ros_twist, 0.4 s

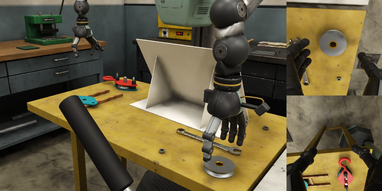R 462 -297 1003, 0 0 -100, -94 -33 0, 72, tips 0 -46 145, 23 103 129, 0 44 147, -23 102 129. L 415 689 931, 0 0 -100, 95 32 0, 100, tips 0 60 145, 23 -58 147, 0 -58 147, -23 -58 147. Base. Camera 864 1139 1263, -44 -84 -32, -89 46 0

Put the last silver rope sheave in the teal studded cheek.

right_twist: {linear: {x: 0.000, y: 0.000, z: 0.000}, angular: {x: 0.00, y: 0.00, z: 0.00}}
right_gripper: {position: 0.072}
right_thumb: {thumb_x: 0.000, thumb_y: 0.000, thumb_z: 0.000}
right_index: {index_x: 0.000, index_y: 0.000, index_z: 0.000}
right_middle: {middle_x: 0.000, middle_y: 0.000, middle_z: 0.000}
right_ring: {ring_x: 0.000, ring_y: 0.000, ring_z: 0.000}
left_twist: {linear: {x: -0.003, y: 0.006, z: -0.039}, angular: {x: 0.00, y: 0.00, z: 0.00}}
left_gripper: {position: 0.101}
left_thumb: {thumb_x: 0.000, thumb_y: 0.000, thumb_z: 0.000}
left_index: {index_x: 0.000, index_y: 0.000, index_z: 0.000}
left_middle: {middle_x: 0.000, middle_y: 0.000, middle_z: 0.000}
left_ring: {ring_x: 0.000, ring_y: 0.000, ring_z: 0.000}
cmd_vel: {linear: {x: 0.000, y: 0.000}, angular: {z: 0.000}}
